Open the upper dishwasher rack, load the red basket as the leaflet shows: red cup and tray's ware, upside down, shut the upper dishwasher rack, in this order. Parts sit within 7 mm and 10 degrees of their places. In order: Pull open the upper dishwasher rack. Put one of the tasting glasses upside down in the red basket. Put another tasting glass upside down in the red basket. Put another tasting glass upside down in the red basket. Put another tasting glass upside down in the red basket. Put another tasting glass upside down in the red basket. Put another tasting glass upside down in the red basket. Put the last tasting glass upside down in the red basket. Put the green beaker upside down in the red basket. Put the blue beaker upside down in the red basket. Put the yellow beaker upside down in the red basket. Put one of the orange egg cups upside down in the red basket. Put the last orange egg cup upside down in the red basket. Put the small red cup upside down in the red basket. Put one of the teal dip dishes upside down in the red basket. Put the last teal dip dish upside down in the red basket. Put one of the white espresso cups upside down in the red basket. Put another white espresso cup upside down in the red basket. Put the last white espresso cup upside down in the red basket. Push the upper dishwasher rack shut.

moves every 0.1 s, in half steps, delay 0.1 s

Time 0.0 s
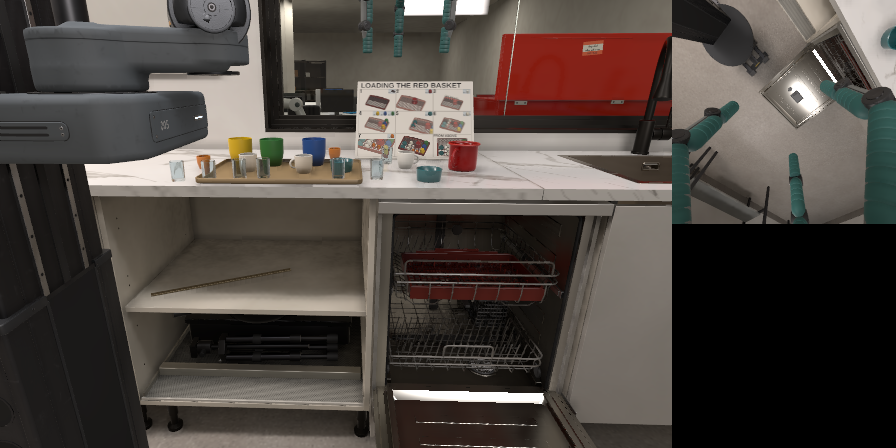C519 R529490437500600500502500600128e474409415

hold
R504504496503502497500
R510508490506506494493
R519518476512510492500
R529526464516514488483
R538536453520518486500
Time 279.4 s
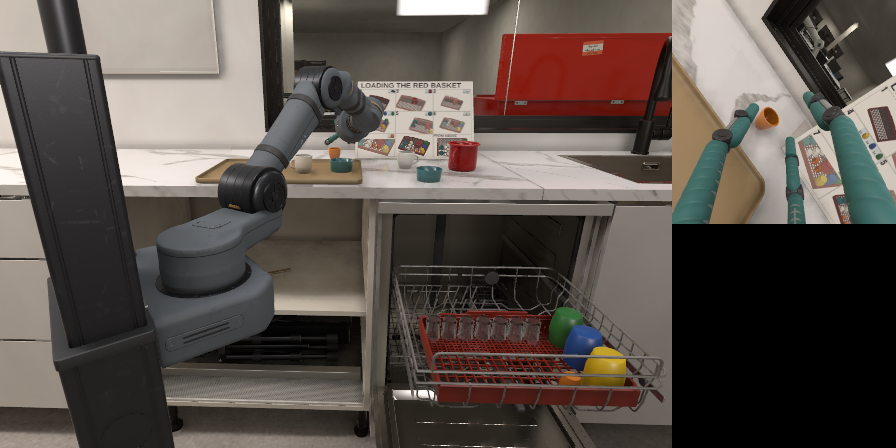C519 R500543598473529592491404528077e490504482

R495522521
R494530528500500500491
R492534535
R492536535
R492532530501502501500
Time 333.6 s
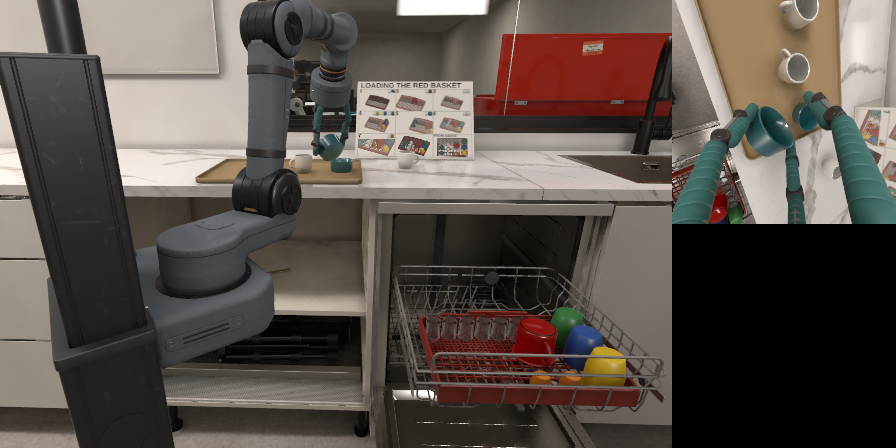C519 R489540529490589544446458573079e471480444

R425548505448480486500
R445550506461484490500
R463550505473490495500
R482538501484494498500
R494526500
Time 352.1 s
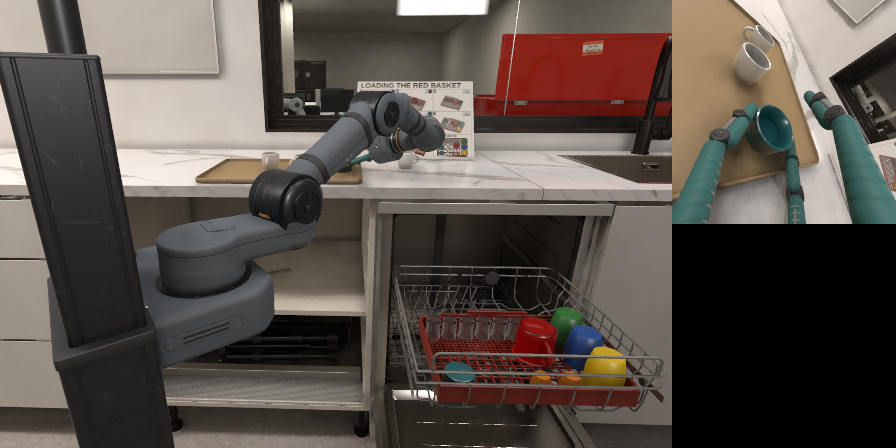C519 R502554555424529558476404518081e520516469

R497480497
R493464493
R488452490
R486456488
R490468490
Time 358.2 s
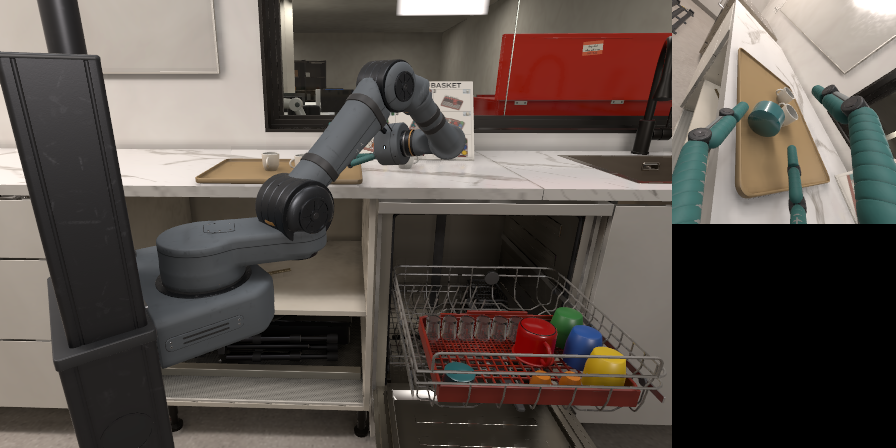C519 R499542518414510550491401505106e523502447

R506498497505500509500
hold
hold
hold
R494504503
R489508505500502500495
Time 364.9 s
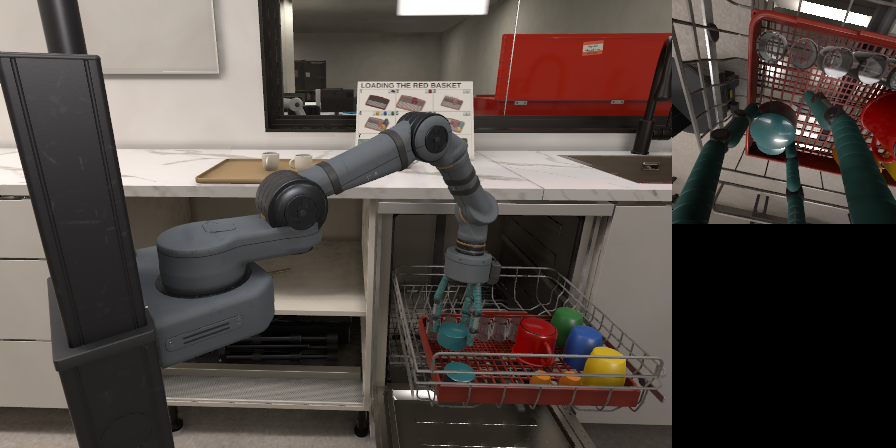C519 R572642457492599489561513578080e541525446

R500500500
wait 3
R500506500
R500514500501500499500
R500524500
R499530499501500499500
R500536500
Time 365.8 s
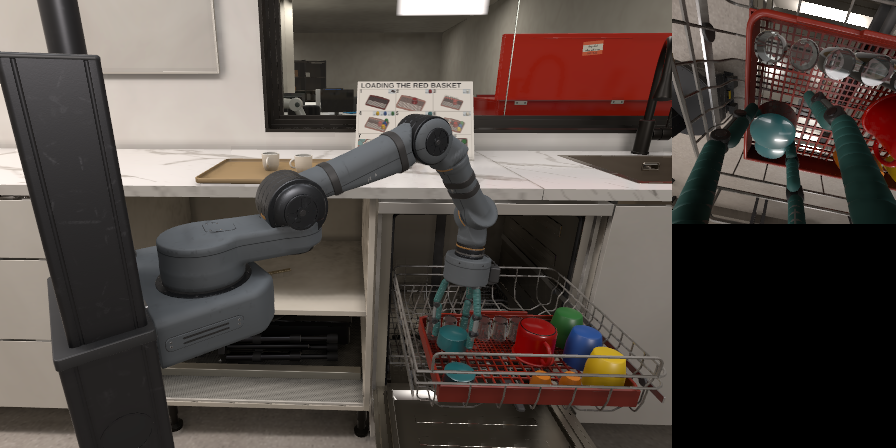C519 R572645457493599490561512578080e542527446

R500536500
R500530500
R500522500
R500514500
R500508500
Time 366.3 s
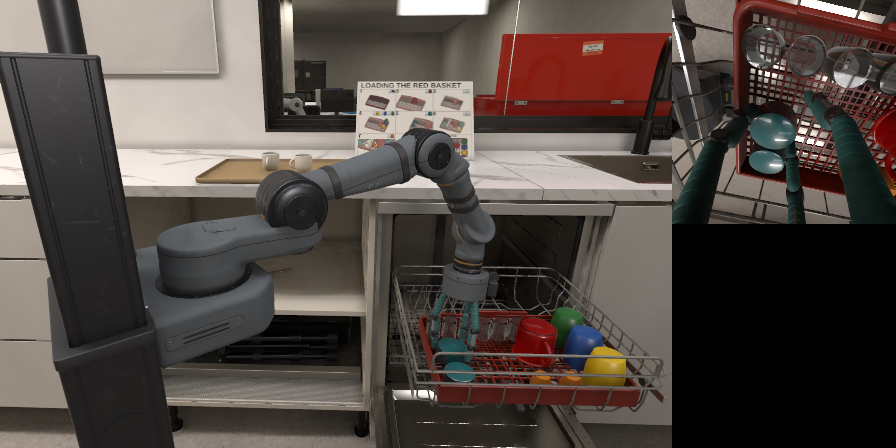C519 R572653457493599490561512578080e544534447

hold
hold
hold
R500500500500498500514
R500500500500498500509
R500498500500500500500
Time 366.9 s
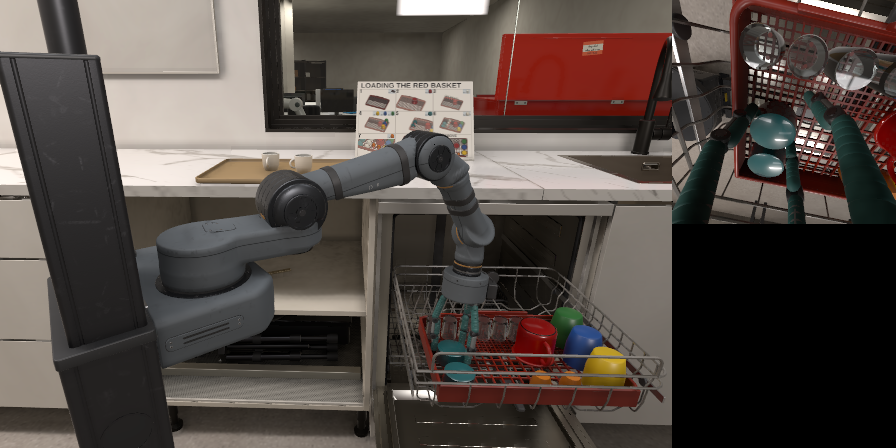C519 R572655457493599490560512579081e544535447

hold
R500500500
hold
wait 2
R500496500
R500490500
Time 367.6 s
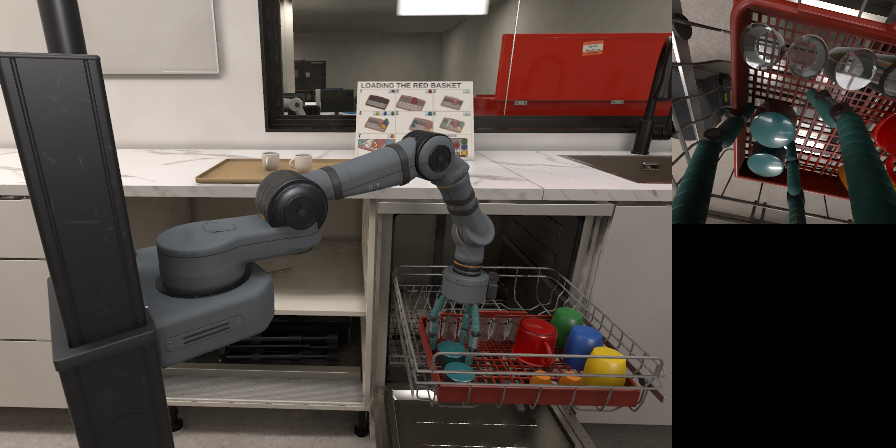C519 R572654457493599490560512579089e544535447

R500476503
R498464504
R490450507503498503500
R481438509504494504500
R471422513504492507500
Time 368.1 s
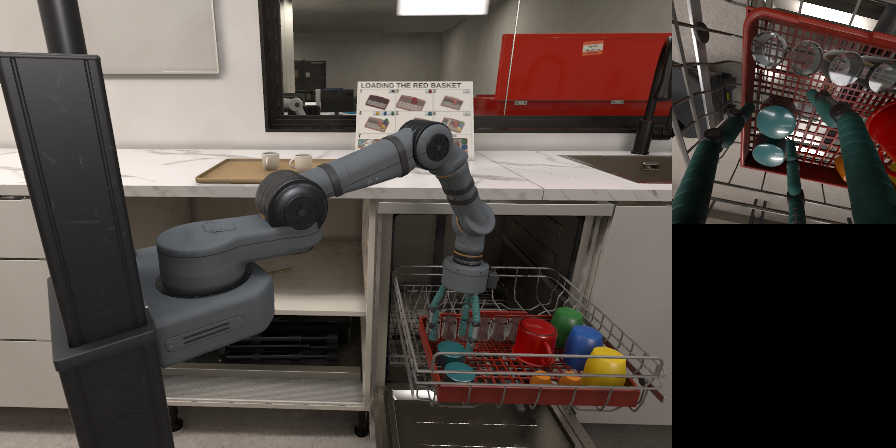C519 R571647458493599491560511579089e542528447

R460412519507490510500
R450402523510486513500
R446394524512482516500
R441388528515480519500
R440386530519476520500
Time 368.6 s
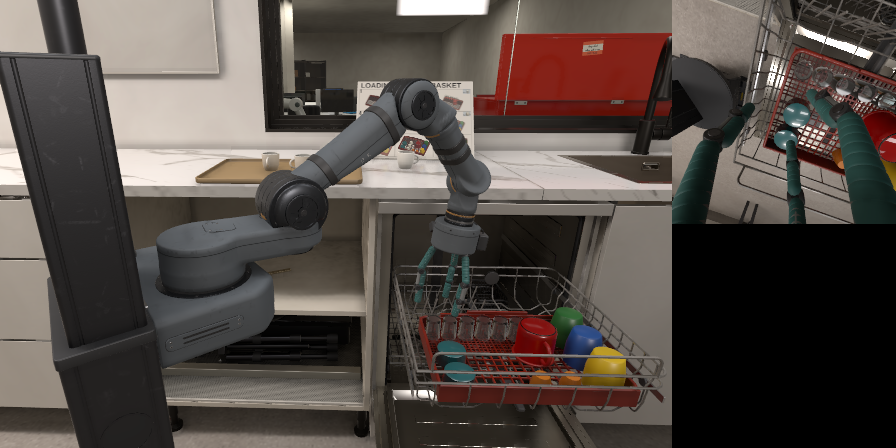C519 R560622463485599498549509587089e532508444

R440388532522474523500
R440388538525472523500
R438388542531468523500
R437390544535466525500
R435392548539466524500
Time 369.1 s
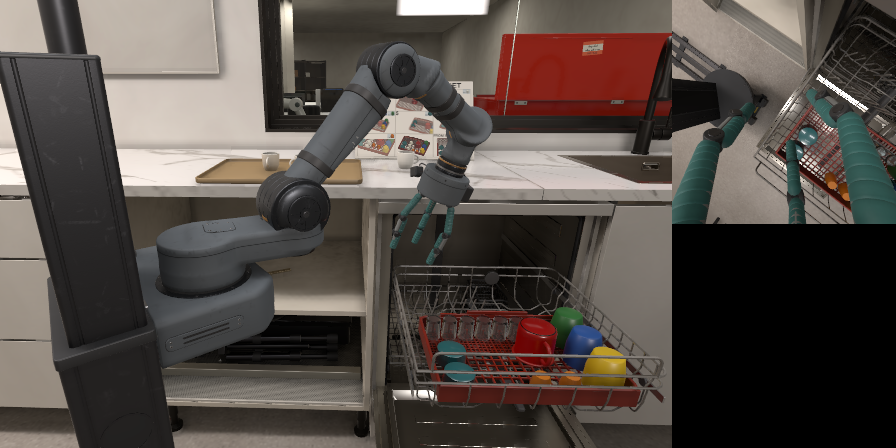C519 R544591472467594513525496597089e522495437

R436394552542466524500
R433396561549466522500
R432400565553466521500
R430408569556466518500
R429414576559468518500
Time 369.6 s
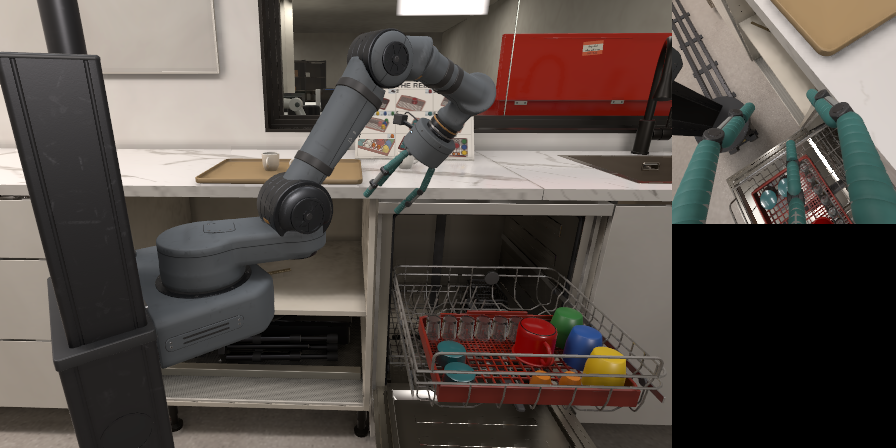C519 R526562486444576533497458591089e518492433

R429424584560472517500
R428434590562476513500
R425448596561482511500
R427460600559486510500
R429476606555488508500
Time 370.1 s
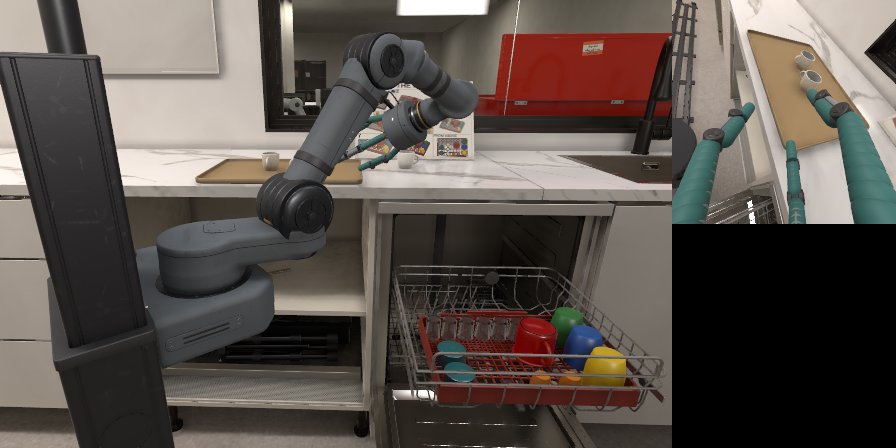C519 R506543509425544550486416553089e516493438

R432488606549492506500
R437500599540496504500
R447506584530500502500
R464508561521502502500
R479506539513502502500
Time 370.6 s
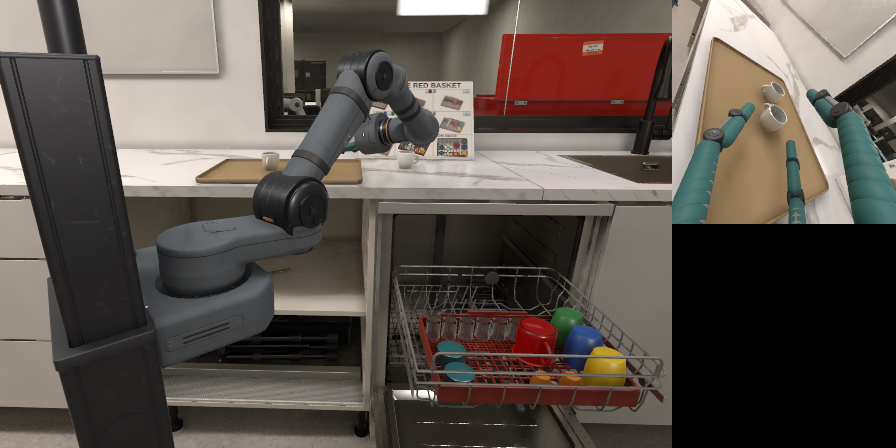C519 R488540535419518556488402514089e513498454

R490504518
R497502506
hold
hold
hold
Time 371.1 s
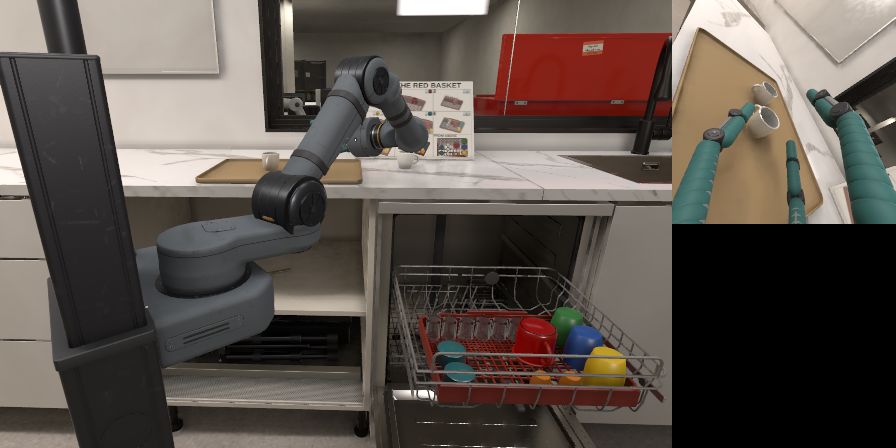C519 R485541540419514558489401508089e512500458

hold
R496506504
R490510507500500500494
R481518512
R475524518500500500490
R470530523
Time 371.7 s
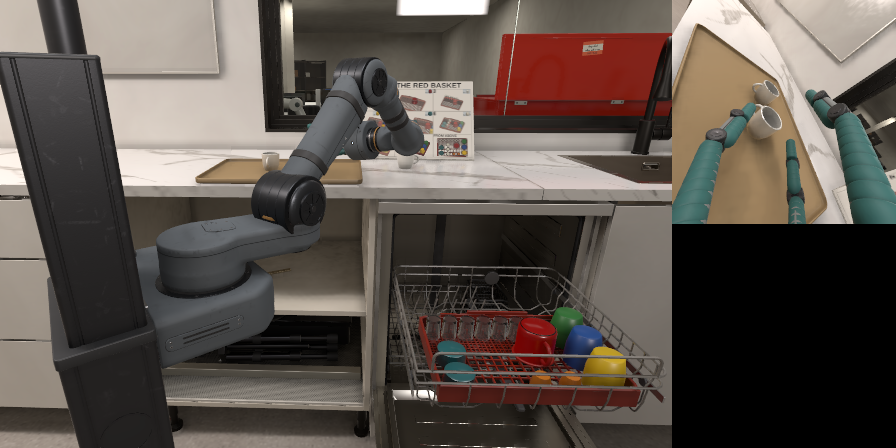C519 R482544542419514557489401508082e512501460

R468532522
R473526518
R480520514
R488512508501500499500
R494506506501500499460
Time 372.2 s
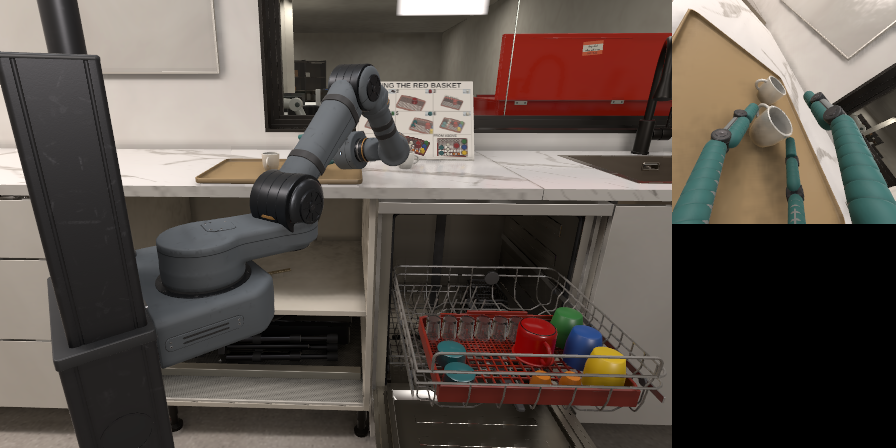C519 R475551547419514557489401508079e509503466

R497502503500500500460
R499502501500500500460
R500500500500500500460
R500500500500500500460
R500500500500500500460
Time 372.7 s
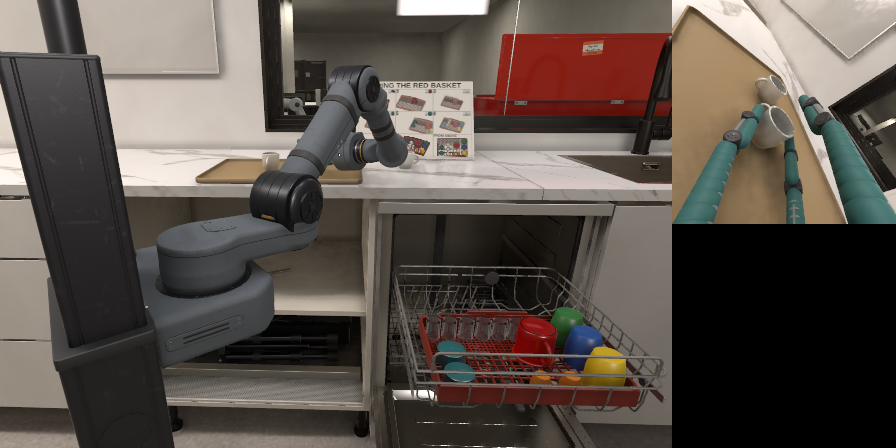C519 R475551548419514557488401508062e509504467

R500500500500500500460
R500498500500500500460
hold
hold
hold
R499492499
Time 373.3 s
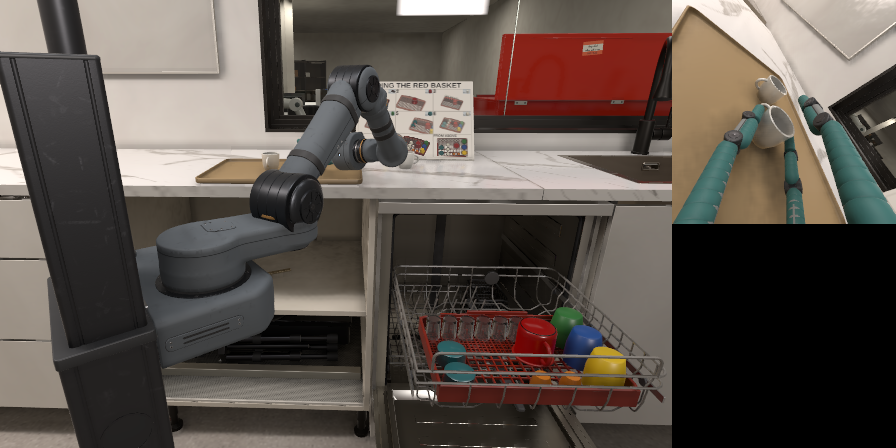C519 R475551548419514557488401508061e509504467

R496482498
R489464500
R484452501
R483456500
R489470500
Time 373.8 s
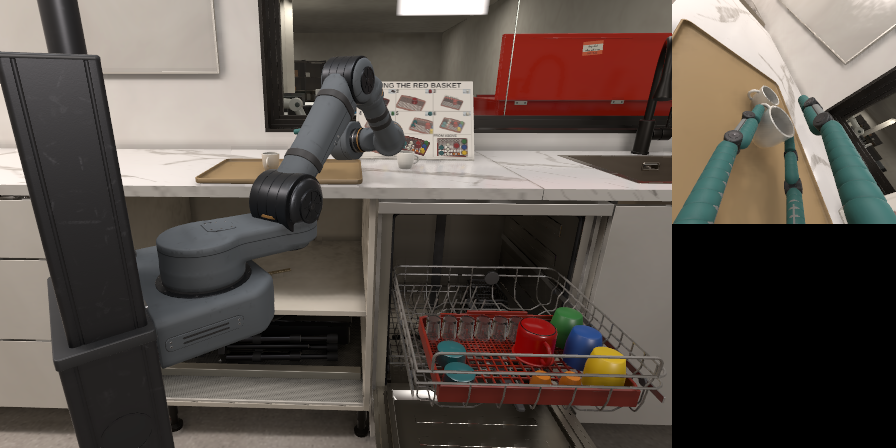C519 R472543548419514557488401508061e506500464

R493484501
hold
hold
hold
hold
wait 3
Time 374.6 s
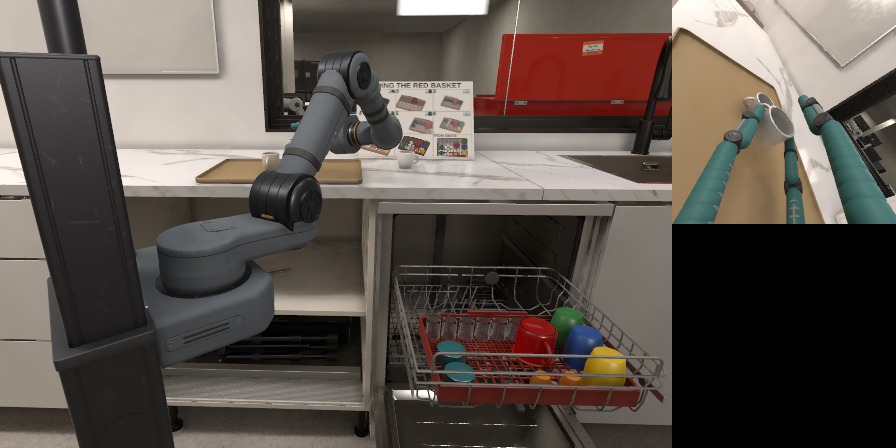C519 R471540548419514557488401508061e504498463

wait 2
R496500496496500493500
R492500491493498484500
R483498485487498471500
R478498485481498460500
R474498484476496448500
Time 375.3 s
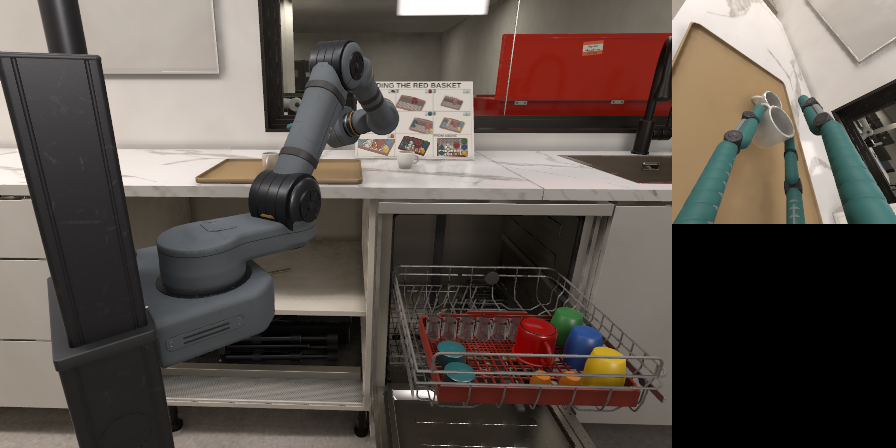C519 R468540546422531555473405515061e500493460

R471502487473492443500
R472506488473492440500
R473510489470490440500
R476516492469488441500
R478524494469488441500
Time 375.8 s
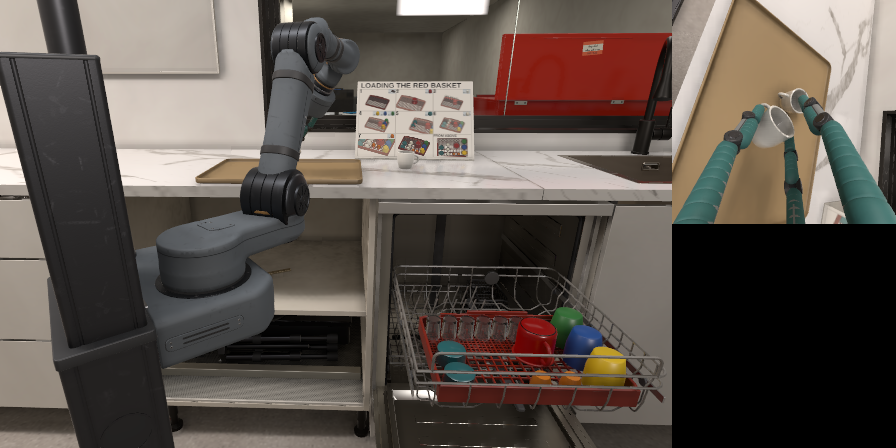C519 R461541542450579536427439531061e482485458

R480530491466488441500
R482532490465486443500
R486540491466488450500
R489544491469490455500
R492542491474490467500
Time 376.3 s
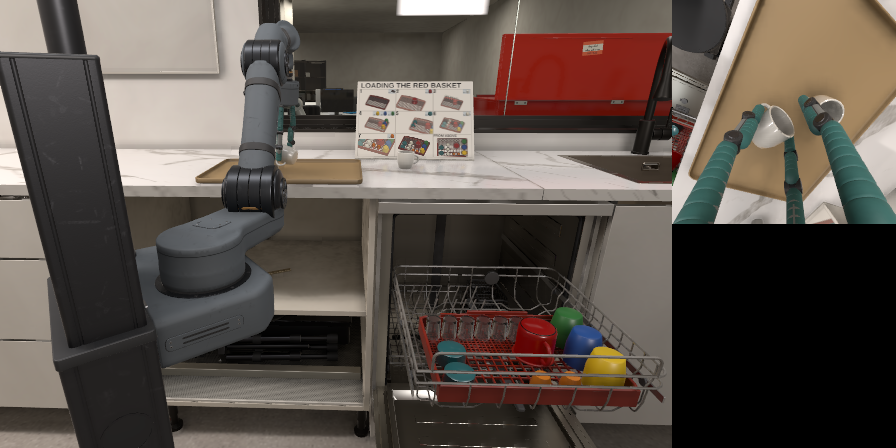C519 R457549540495600506405493532061e463491477

R492540494482492478500
R497536494489496488500
R499526496
R499514499500500500500
R500508500500500500514
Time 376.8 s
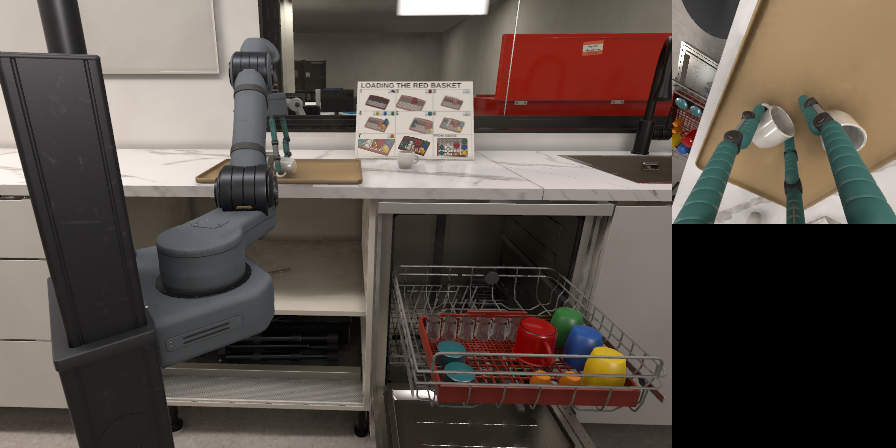C519 R456558539509599495404511527061e454496485

R500504500500500500512
hold
hold
hold
hold
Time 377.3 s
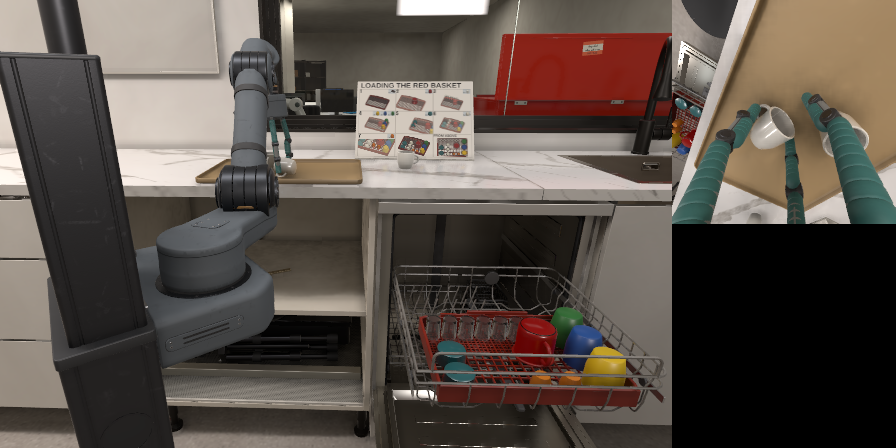C519 R456559539510599495404511527073e454496485

hold
R500494500
R500488500501500501500
R501480499503500509500
R506474497505500517500
R509472497509500533500
